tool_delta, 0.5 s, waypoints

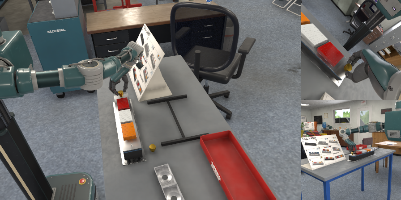R -191 735 1016, 0 100 0, -90 0 -44, 25, tips 16 27 124, 25 67 125, 7 66 125, -10 43 56, -22 42 51. Base. Camera 828, -3 62 79, 100 5 0

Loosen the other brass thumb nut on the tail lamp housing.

R505501501500500632513t499493500i499507500m500507500r500498507l501498506 B500500500
